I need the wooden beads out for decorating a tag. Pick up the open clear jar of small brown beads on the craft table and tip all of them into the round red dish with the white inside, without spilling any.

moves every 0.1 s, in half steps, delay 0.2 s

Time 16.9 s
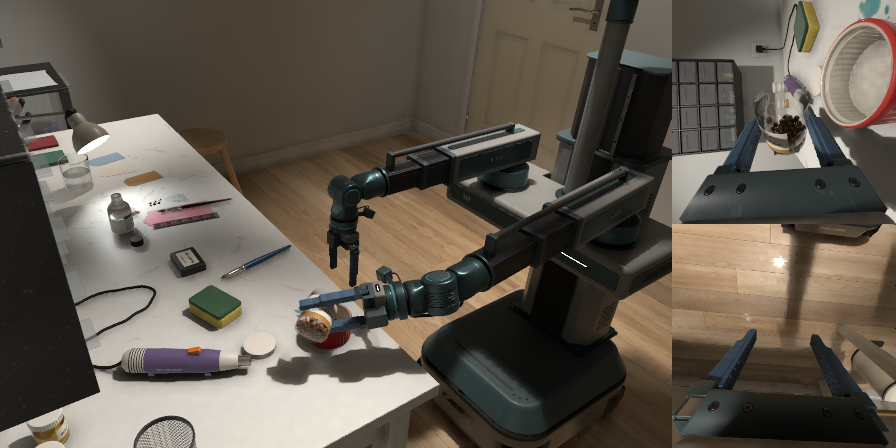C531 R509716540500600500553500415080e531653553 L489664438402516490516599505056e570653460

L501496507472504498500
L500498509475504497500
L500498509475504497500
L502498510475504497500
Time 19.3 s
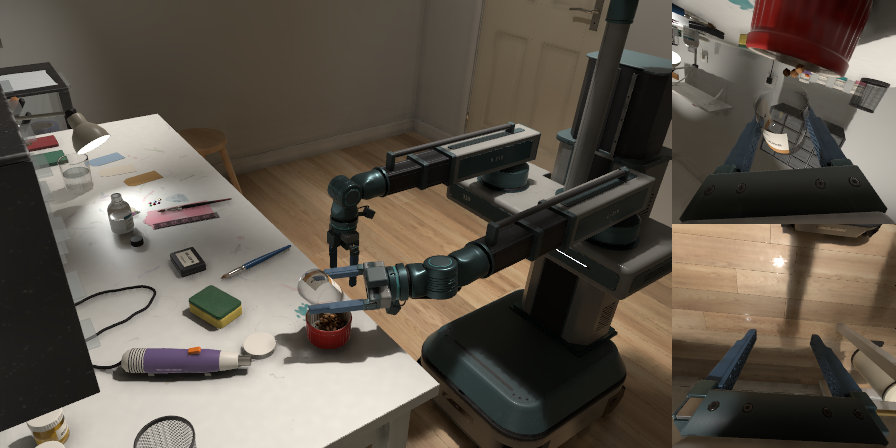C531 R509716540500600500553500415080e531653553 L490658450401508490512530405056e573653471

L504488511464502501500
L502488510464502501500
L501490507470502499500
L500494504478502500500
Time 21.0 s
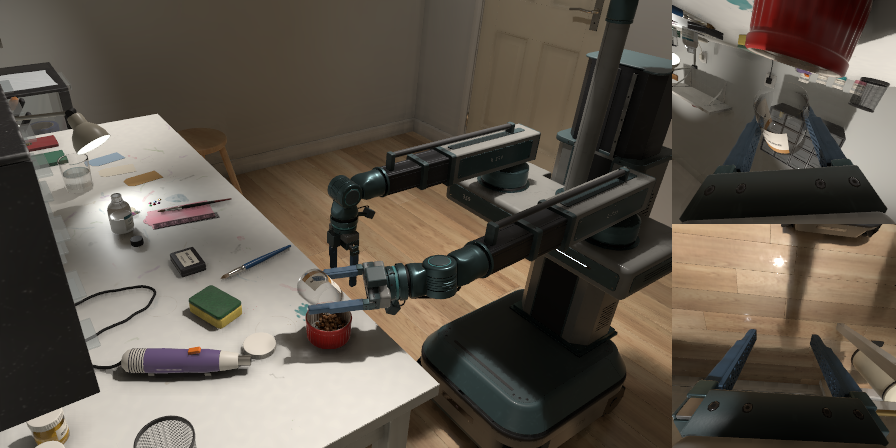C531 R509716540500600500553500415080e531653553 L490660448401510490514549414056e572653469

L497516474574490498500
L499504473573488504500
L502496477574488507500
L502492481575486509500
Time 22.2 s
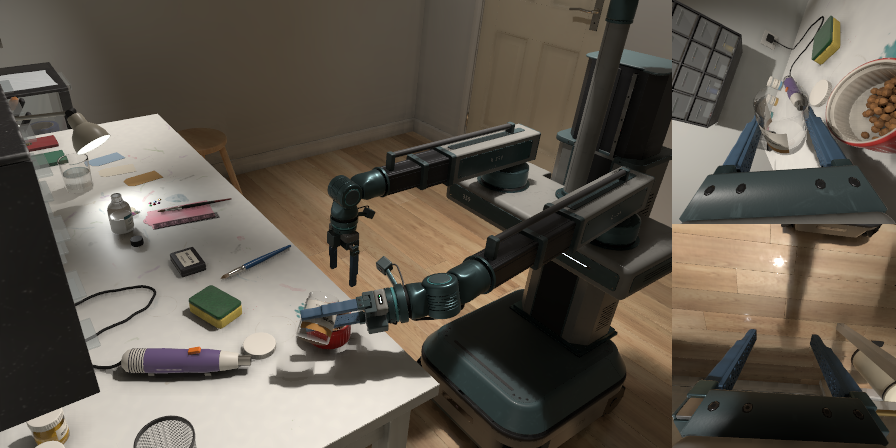C531 R509716540500600500553500415080e531653553 L489664435402516491506577564056e571653457

L540482457569490513500
L549482448566492514500
L554482442560492513500
L553490441554492508500
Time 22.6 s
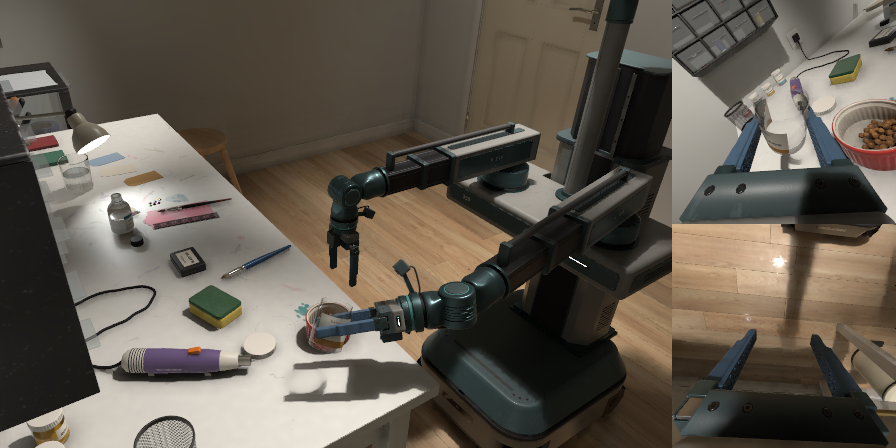C531 R509716540500600500553500416080e531653553 L497661426401512491495534594056e578653449

L538524454542494491500
L518556471529496476500
L503568484515496467500
L496564494507498468500
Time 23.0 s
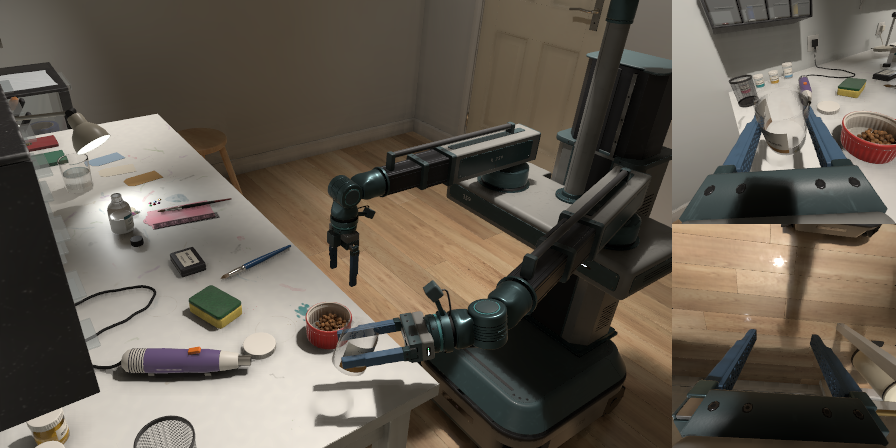C531 R509716540500600500553500415080e531653553 L505666416402520490491502600056e583653441

L494550499503500475500
L496536503502500481500
L499524502500500487500
L500514500500500491500
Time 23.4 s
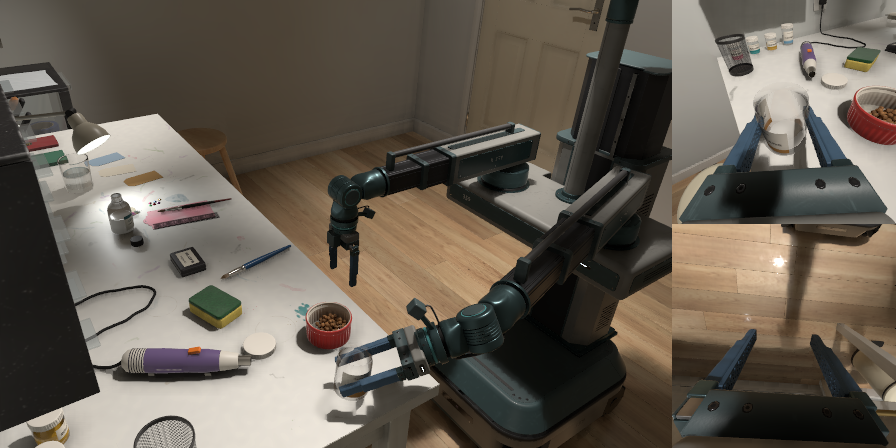C531 R509716540500600500553500416080e531653553 L504678415408539491490500599056e579653439

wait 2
L501498503
hold
L501498503500500500524
hold
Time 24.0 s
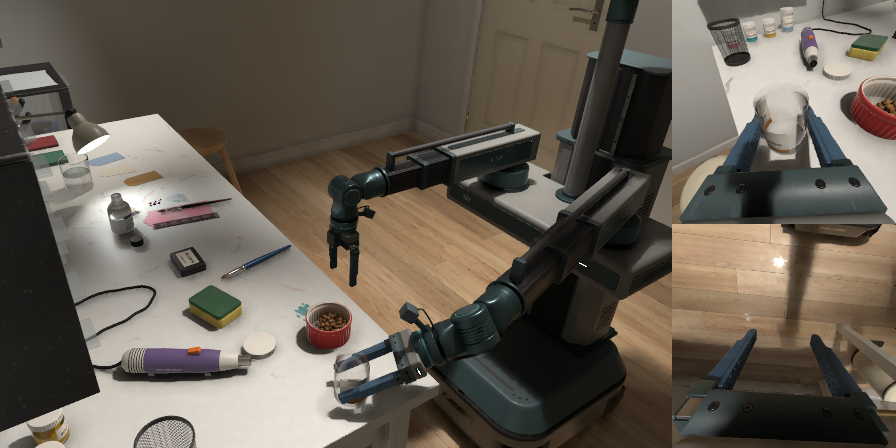C531 R510716540500600500553500415080e531653553 L504680415410542491490500599056e578653439

hold
hold
hold
hold
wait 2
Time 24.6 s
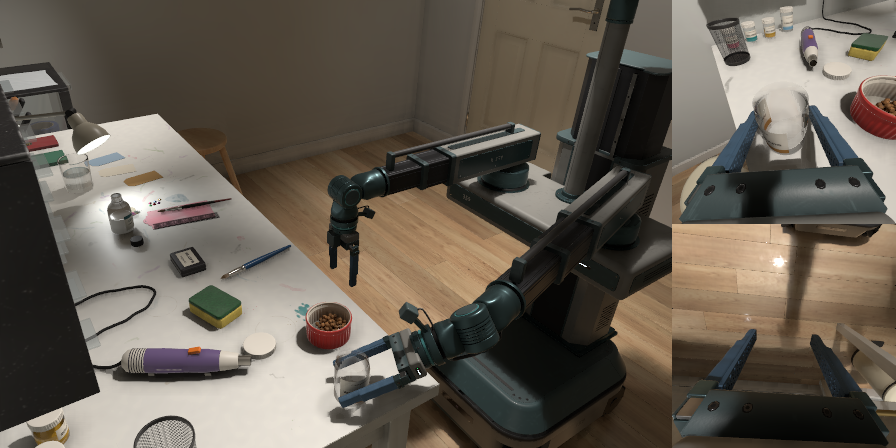C531 R509716540500600500553500415080e531653553 L504680415410542491490500599080e578653439

L503494499
L513488502500500504500
L527478504498500508500
L544468505498500514500
L554460508499500517500
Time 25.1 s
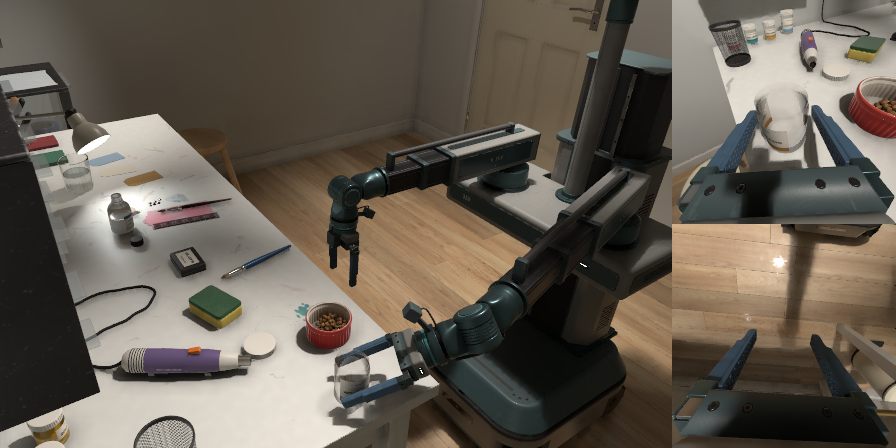C531 R509716540500600500553500415080e531653553 L507678416409539491490500599080e581653440

L558456508498500519500
L559454506498500519500
L561456507498500519500
L561458507499500517500
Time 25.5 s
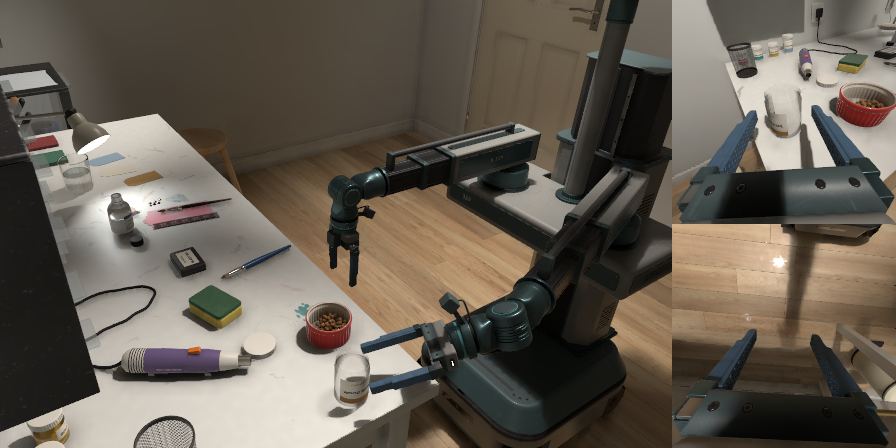C531 R510716540500600500553500415080e531653553 L519670417404526490490500599080e595653443

L551468504498500513500
L538476505498500508500
L519486502499500506500
L505492503
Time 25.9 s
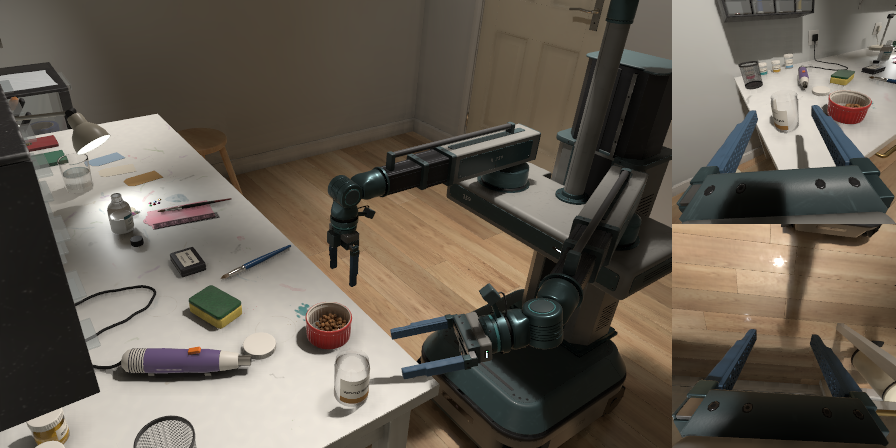C531 R509716540500600500553500415080e531653553 L530664418402516490489500599080e606653445

hold
hold
hold
hold
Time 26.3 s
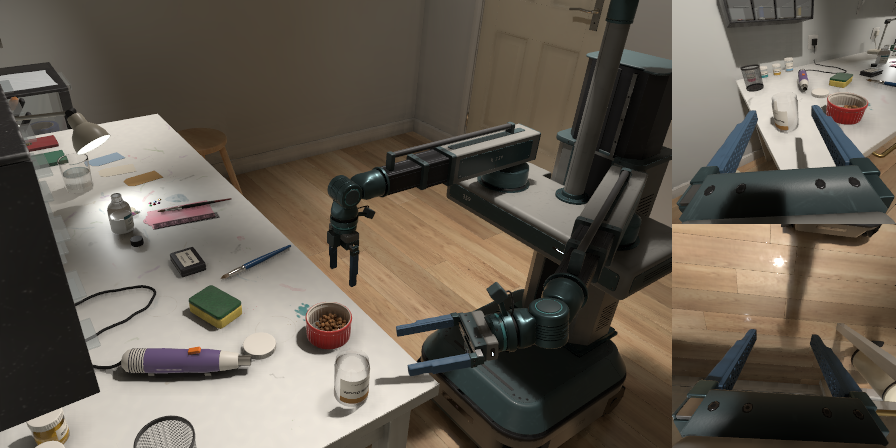C531 R509716540500600500553500415080e531653553 L531663418402515490490500599080e607653445

hold
hold
hold
hold
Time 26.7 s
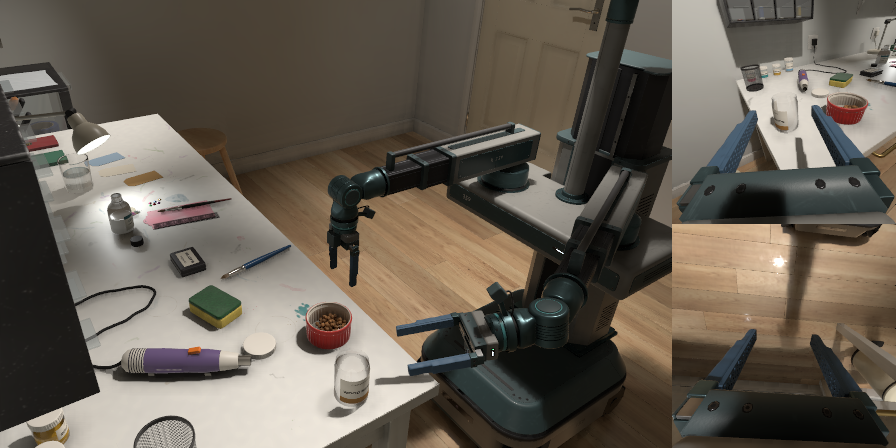C531 R509716540500600500553500415080e531653553 L531663418402515490490500599080e607653445

hold
hold
hold
hold
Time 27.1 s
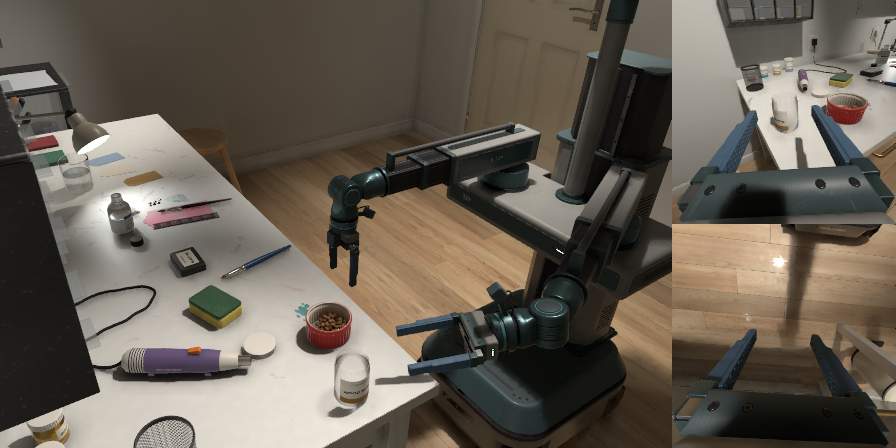C531 R509716540500600500553500415080e531653553 L531663418402515490490500599080e607653445

done
